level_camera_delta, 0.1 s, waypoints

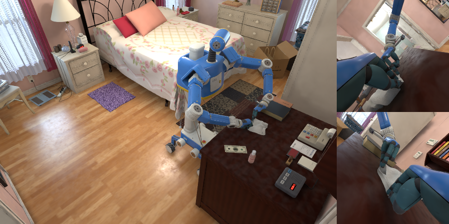R 609 1278 1260, 42 90 11, 87 -44 24, 0, tips 21 44 81, 18 47 124, 6 44 75. L 670 1260 1345, -33 83 -45, 60 55 58, 0, tips 13 -39 125, 17 -52 126, 6 -45 62. Base. Camera 2121, -1 66 76, 100 2 0

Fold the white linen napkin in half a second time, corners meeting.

R500502499499499501500t500500500i500500500m500500500 L500500500498500501500t503481493i503517493m500501501 B500500500
